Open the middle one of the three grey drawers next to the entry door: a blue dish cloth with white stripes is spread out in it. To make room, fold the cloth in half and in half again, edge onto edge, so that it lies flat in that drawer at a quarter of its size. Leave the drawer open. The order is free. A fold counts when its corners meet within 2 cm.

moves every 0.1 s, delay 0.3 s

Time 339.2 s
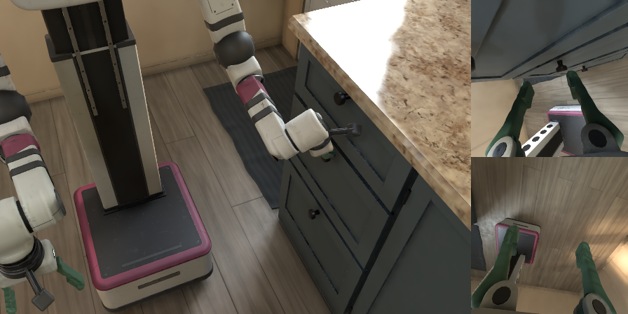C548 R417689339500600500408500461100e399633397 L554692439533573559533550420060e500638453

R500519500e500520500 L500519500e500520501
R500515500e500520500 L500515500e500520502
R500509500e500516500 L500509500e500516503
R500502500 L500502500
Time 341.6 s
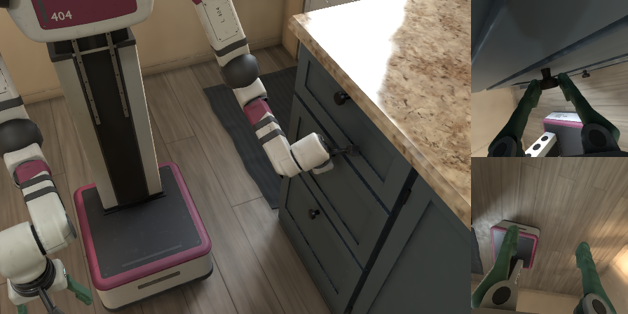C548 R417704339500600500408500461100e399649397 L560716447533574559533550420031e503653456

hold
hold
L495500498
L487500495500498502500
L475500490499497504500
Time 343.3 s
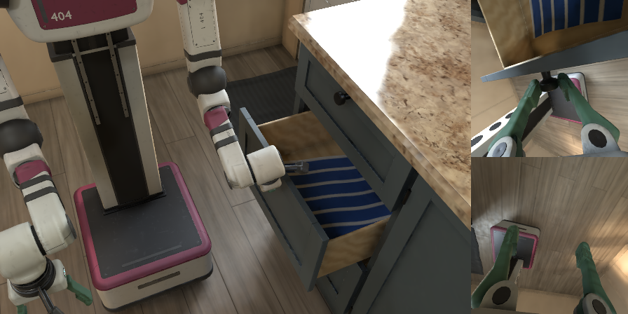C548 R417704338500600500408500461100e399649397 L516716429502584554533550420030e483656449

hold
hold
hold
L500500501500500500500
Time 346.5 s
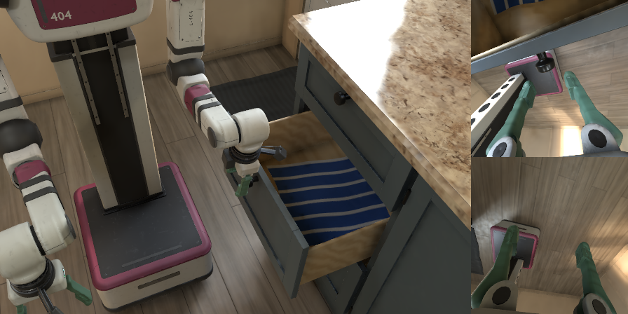C548 R417704338500600500408500461100e399649397 L503708423488599508532512406052e475659468

L539498514500510506500
L539512516504511508500
L531525515506510509500
R500500500 L521534513506510509500
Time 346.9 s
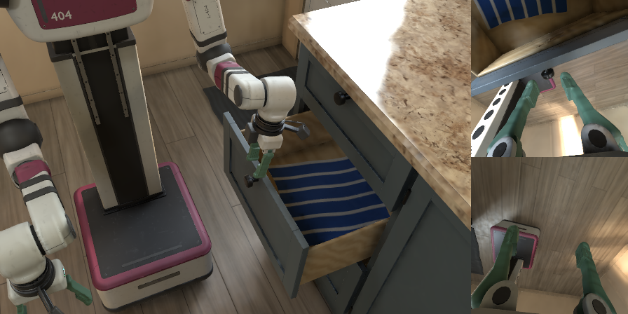C548 R417704339500600500408500461100e399649397 L518699426483598496524501403031e498655480

R500500500 L511538509505510508500
L503539506504510507500
L497538504503510506500
L493534503503509505500
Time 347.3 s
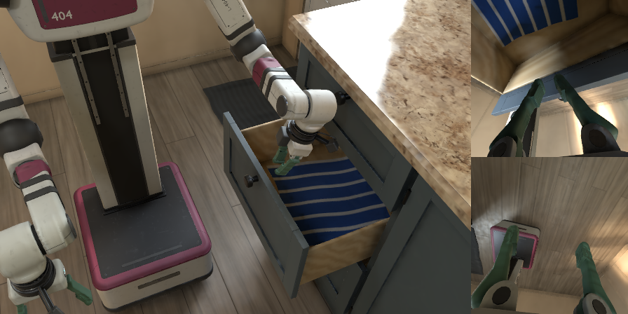C548 R417704339500600500408500461100e399649397 L530711432469595509507511401018e509651474

L492526502502507504500
L492518500501505503500
L491509498500503501500
L490503496
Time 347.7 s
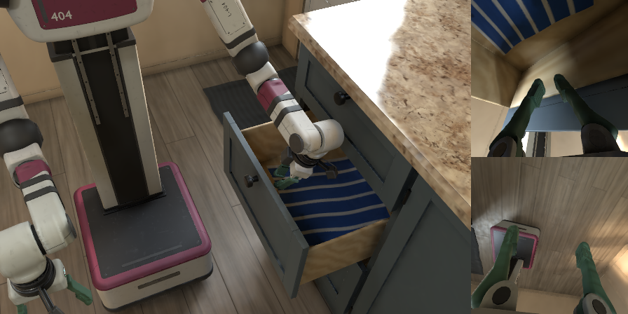C548 R417704339500600500408500461100e399649397 L529727434461590518492516402018e509651461

L489500495
L488500494
L482500492
L477500490
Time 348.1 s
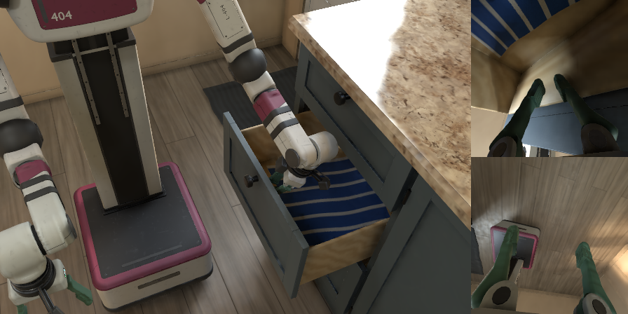C548 R418704339500600500408500461100e399649397 L525730433461590520488516402018e506652459

L474500489
L475500489
L475500489
L475500489
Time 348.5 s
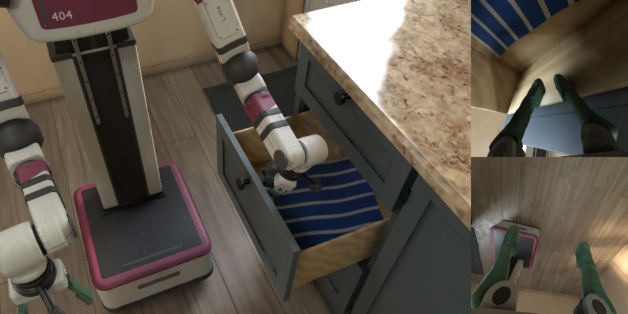C548 R418704339500600500408500461100e399649397 L519730431461590520489516402018e502654460

L475500489
L475500489
L475500489
L475500489
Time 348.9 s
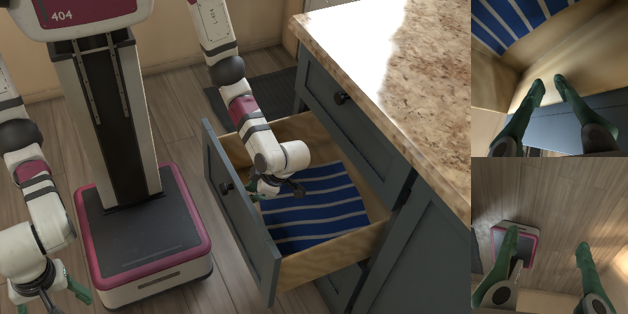C548 R417704339500600500408500461100e399649397 L508730426461590520488516402018e493656459

L475500489
L476500489
L479500490
L484500493
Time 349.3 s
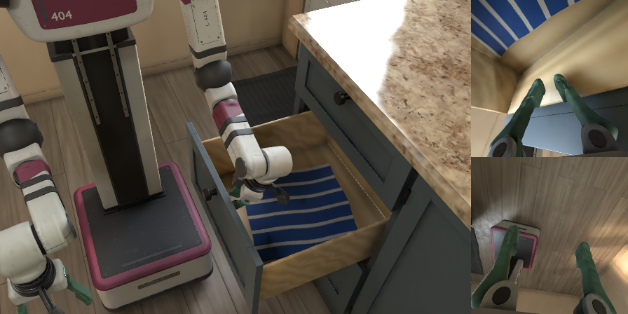C548 R417704339500600500408500461100e399649397 L499731422461590520488516402018e487657457

L491499496
hold
hold
L499499501
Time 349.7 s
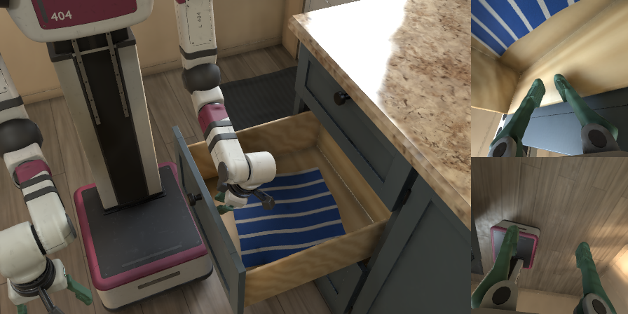C548 R417704339500600500408500461100e399649397 L490731418461590520488516402018e481657455

L501497507500498499500
L503495516499495498500
L507491527498491497500
L509488536498489496500
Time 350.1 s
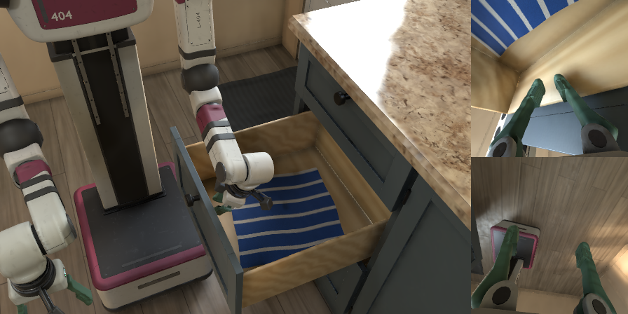C548 R418704339500600500408500461100e399649397 L490730418461590520489516402018e480657455

L510485541497487495500
L511483544497486494500
L510482545497486494500
L510482545497487495500
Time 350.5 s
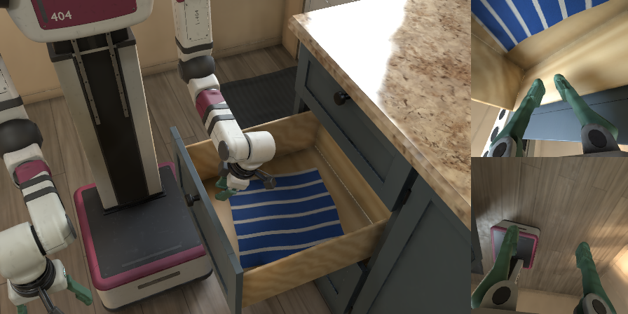C548 R417704339500600500408500461100e399649397 L493726429463592513501514401018e477659469

L509483541497488495500
L507485535497489495500
L505488526498492497500
L503492517499495498500
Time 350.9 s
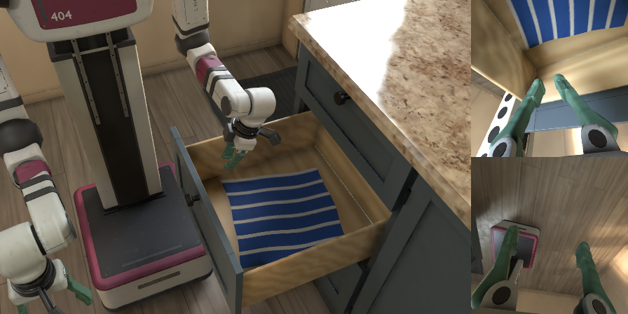C548 R417704339500600500408500461100e399649397 L498718450471596499525507403018e474654499

L502496509
hold
hold
hold
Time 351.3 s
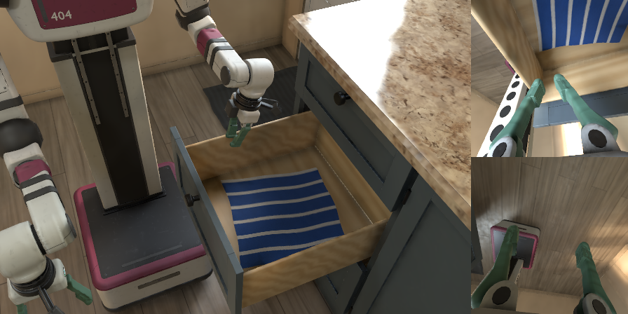C548 R417704339500600500408500461100e399649397 L500713460476597494535503406018e474649509

R500501500 L500502500
R500506500e500506500 L500506500e500506500
R500512500e500513500 L500512499e500513500
R500518500e500519500 L500518500e500518500
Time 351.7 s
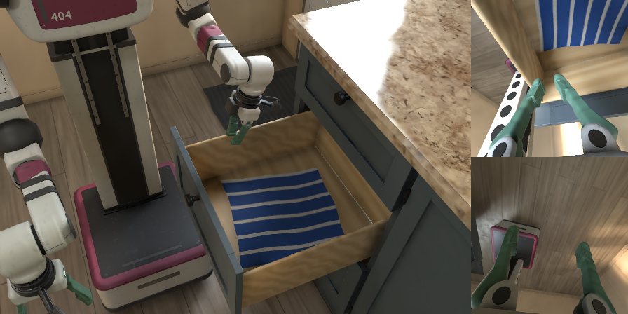C548 R417704339500600500408500461100e399649397 L500713461476597494535503406018e474648510

R500523500e500520500 L500523500e499521500
R500526500e500521500 L500525500e499521499
R500523500e500520500 L500522500e499521499
R500519500e500520500 L500520500e499520500
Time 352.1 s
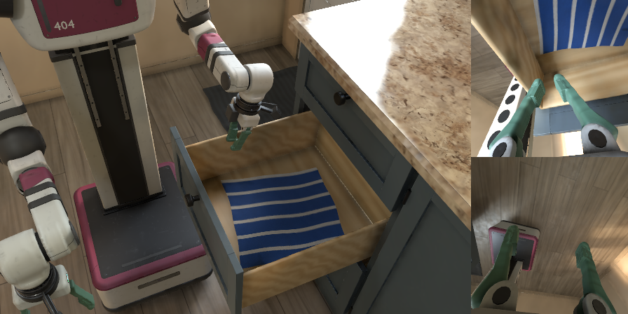C548 R417712339500600500408500461100e399656397 L500721460476597494535503406018e474656510

R500519500e500520500 L500520500e499520500
R500520500e500520500 L500520500e500520500
R500520500e500520500 L500520500e500520500
R500520500e500520500 L500520500e500520500
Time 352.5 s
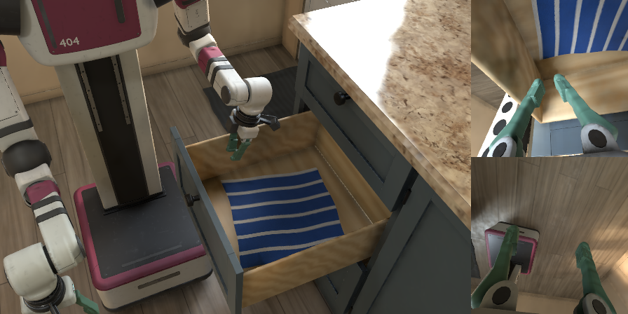C548 R417721339500600500408500461100e399665397 L500731460476597494535503406018e474665509

R500520500e500520500 L500520500e500520501
R500519500e500520500 L500519500e500520501
R500520500e500520500 L500519501e500520501
R500519500e500520500 L500519501e500520501
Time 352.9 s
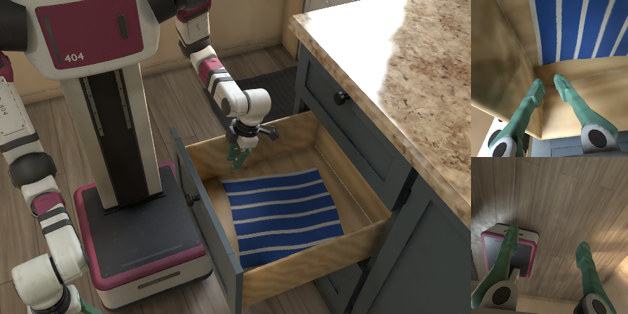C548 R417729339500600500408500461100e399671397 L500739460476597494535503406018e474671509

R500519500e500520500 L500520500e500520500
R500519500e500520500 L500519500e500520500
R500516500e500520500 L500515500e500519502
R500509500e500515500 L500509500e500514502
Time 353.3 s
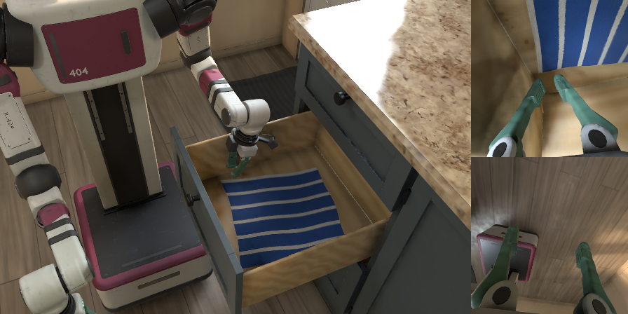C548 R417739339500600500408500461100e399683397 L500748461476597494535503406018e474682510

hold
hold
hold
hold
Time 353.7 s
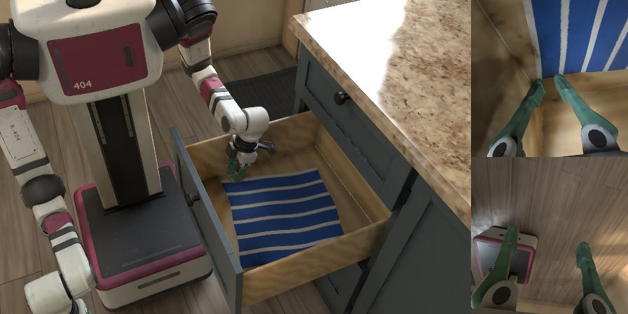C548 R417743339500600500408500461100e399689397 L500753460476597494535503406018e474688510

L493506499502500501500
L487511499503500502500
L485515499501500501500
L486517498498500499500
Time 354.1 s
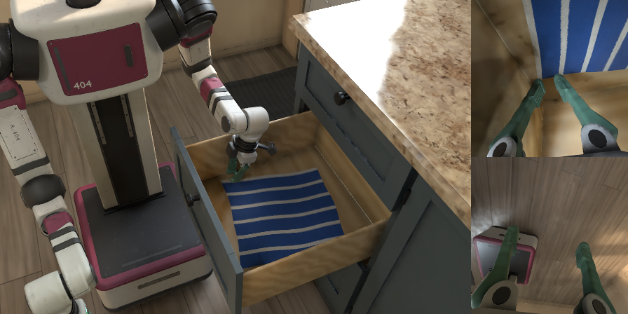C548 R417743339500600500408500461100e399688397 L500753461476597494535503406018e474688510

L490514499497500497500
L496507500496499497500
hold
hold
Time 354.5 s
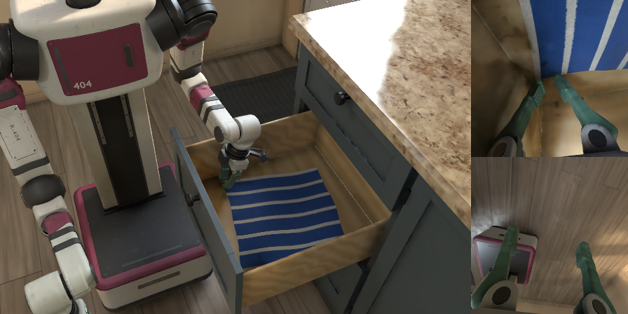C548 R417743339500600500408500461100e399688397 L494760460475597494535503406018e467690505

hold
L500501500
L500503500
L500505500
L500506500
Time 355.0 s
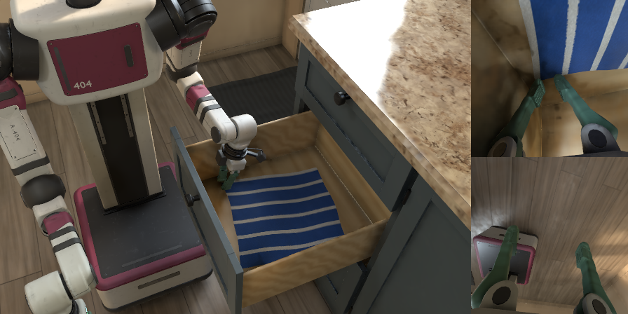C548 R417744339500600500408500461100e399688397 L493761460477597491536500407018e464689506

L499506500
L499505500
L500500500
hold
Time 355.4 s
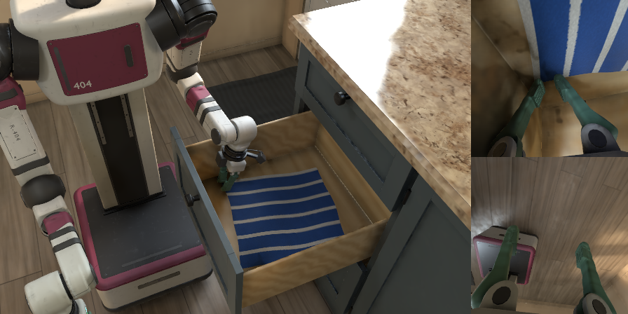C548 R417744339500600500408500461100e399688397 L493763460477597491536500407018e464690505

hold
hold
hold
hold
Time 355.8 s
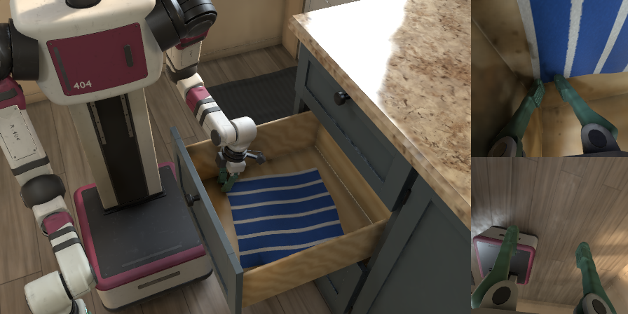C548 R417744339500600500408500461100e399689397 L493763460477597491536500407018e464690505

hold
L500502500
L500503499500500500491
L502503496500500500491
L503503492500500500491
hold
L500503498500500500492
L500502500500500500495
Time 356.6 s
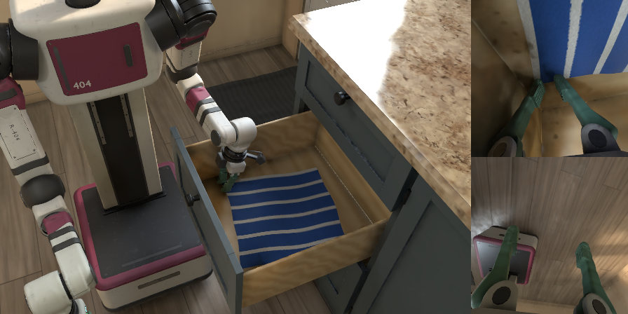C548 R417743339500600500408500461100e399688397 L493763459478597491536500407018e464690505

hold
hold
L500500500500501501500
L500497498499503502500
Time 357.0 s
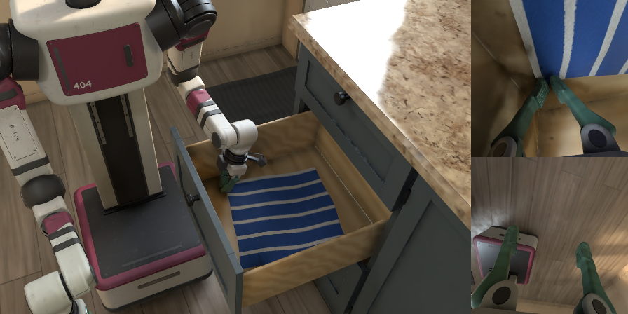C548 R417744339500600500408500461100e399689397 L494764458478597491536500407002e465691503

L501492495499506503500
L502483486498509504500
L505476478497512505500
L507473472496513505500
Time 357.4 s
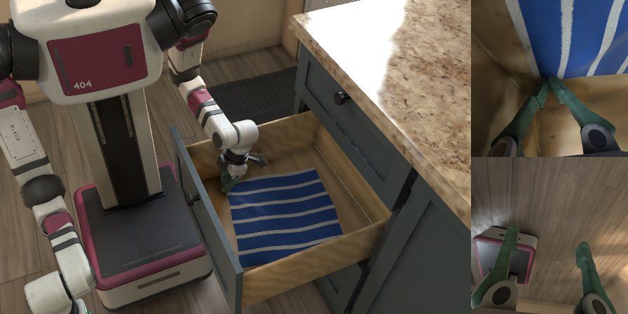C548 R417744339500600500408500461100e399689397 L494763457476597491533500406001e467691503

L507472468496512505500
L507471466496511504500
L507472466496511503500
L508479464495512504500
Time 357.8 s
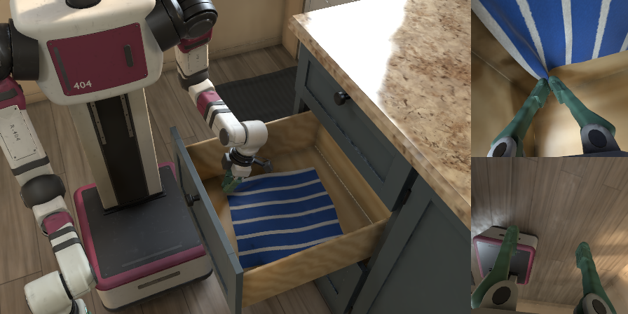C548 R417744339500600500408500461100e399689397 L496754449469595492518497402001e473693500

L509489461495513505500
L509503461495512505500
L508516463495510505500
L507523466496509505500
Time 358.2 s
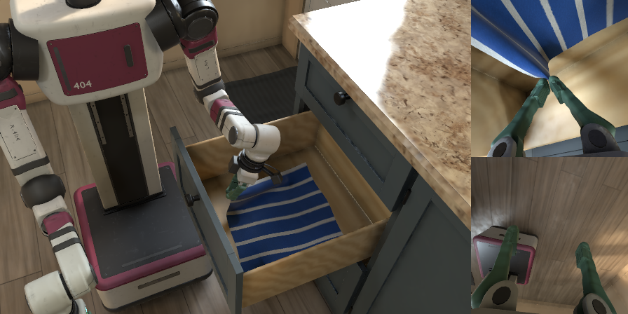C548 R417743339500600500408500461100e399689397 L499742431461592492499491400001e488697485

L507524469496508504500
L505519476497506503500
L504513485498503502500
L502506493
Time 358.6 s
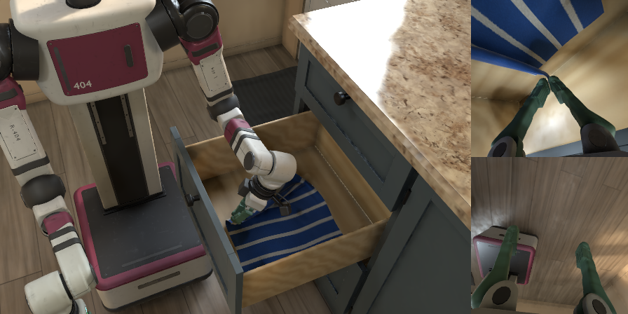C548 R417743339500600500408500461100e399689397 L502747417453588494485485402001e494697473

L501502498499500499500
hold
hold
hold
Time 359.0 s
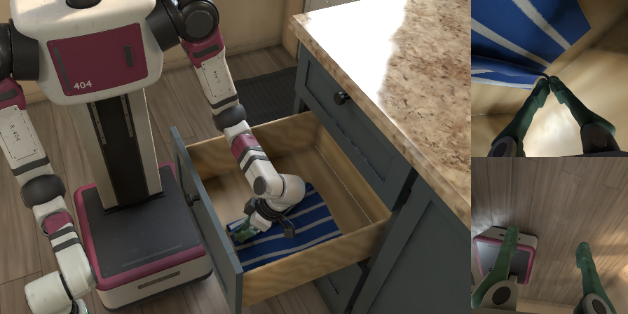C548 R417744339500600500408500461100e399689397 L504753409450586494480482404001e497696463

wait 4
L500499499
L501494496498500501500
L503489492496499503500
L505489487494497504500
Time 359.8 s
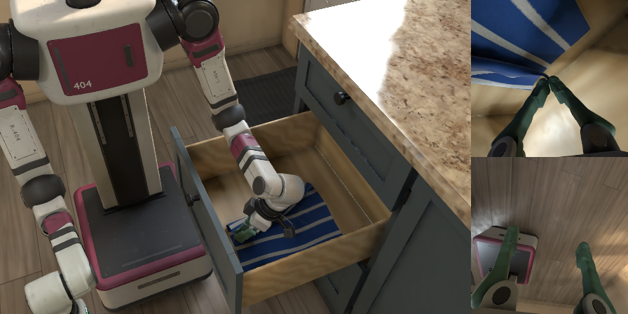C548 R417744339500600500408500461100e399688397 L504754410450586494480481404001e497696463

L506492483493496504500
L505497484494497504500
L504501488496498503500
L502502494
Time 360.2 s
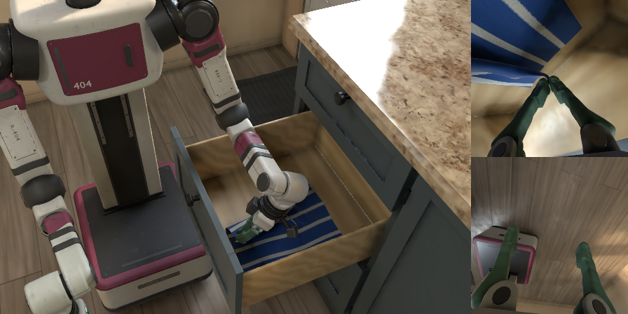C548 R417744339500600500408500461100e399688397 L505750405447584486484474405001e501695463

L501501498499499500500
hold
L500500501
hold
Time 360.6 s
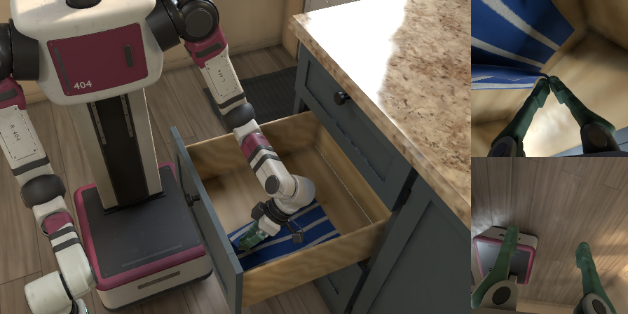C548 R417744339500600500408500461100e399689397 L507750401444581481487469406001e503694462

hold
hold
L497493501
L495489500499501501500
L495495493498501502500
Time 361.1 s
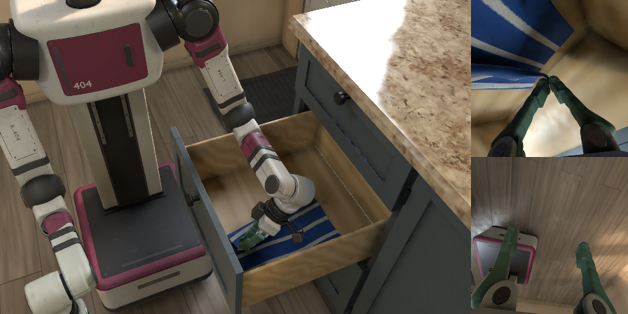C548 R417744339500600500408500461100e399688397 L507750401444581481488469406001e503694462

L497505486497500502500
L500513485498499501500
L502518487499499500500
L503520489499498500500
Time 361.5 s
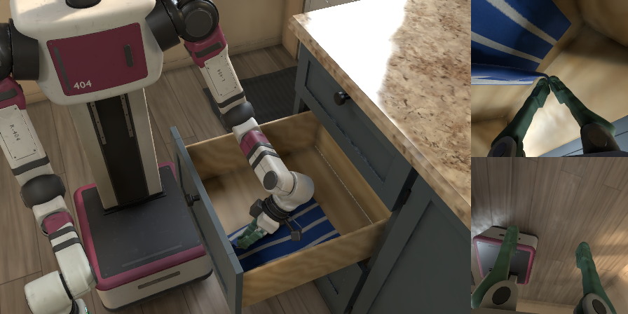C548 R417743339500600500408500461100e399688397 L505748399443580479487467407001e503694461

L503520491
L503516492499499500500
L503512494499499500500
hold
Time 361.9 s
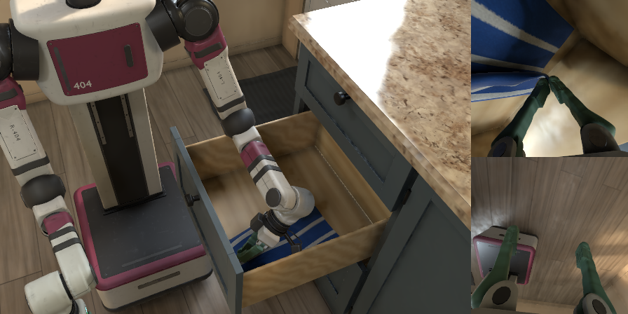C548 R417744339500600500408500461100e399689397 L506756394442578477490465407001e503692453

L500501499
L500500500
hold
hold
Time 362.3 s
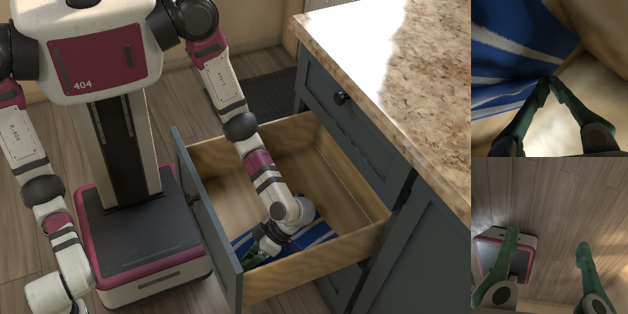C548 R417744339500600500408500461100e399689397 L507760391442578476491464407001e504691449

L500500500500500500521
hold
hold
hold
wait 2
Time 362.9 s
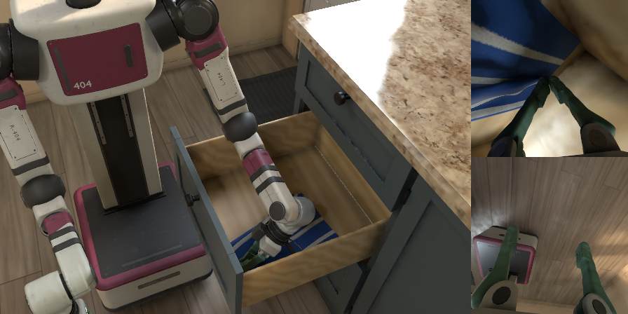C548 R417744339500600500408500461100e399688397 L507760391442578476491464407002e504691450

hold
hold
hold
L503493500501499499500
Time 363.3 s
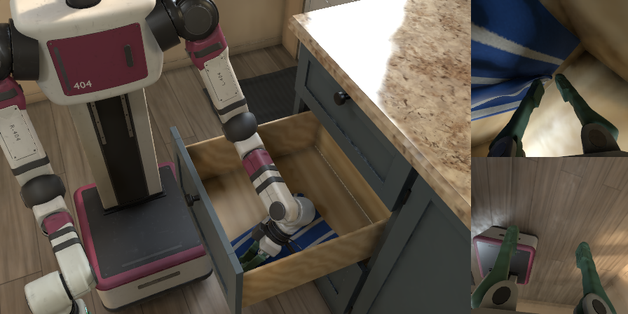C548 R417744339500600500408500461100e399688397 L507760391442578476491464407022e504691449

L507485501503498497500
L512479506506496494500
L517477511508494492500
L521478519508492490500
L524481527509491490496
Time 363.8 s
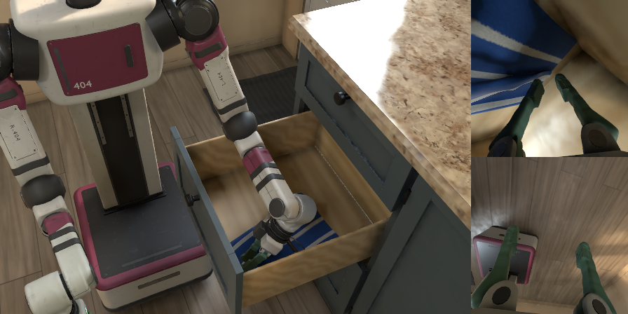C548 R417744339500600500408500461100e399688397 L508757391445580476491466406022e504691451

L525485534510490490500
L526489537509490490500
L526493541509490489500
L527495543509489489500
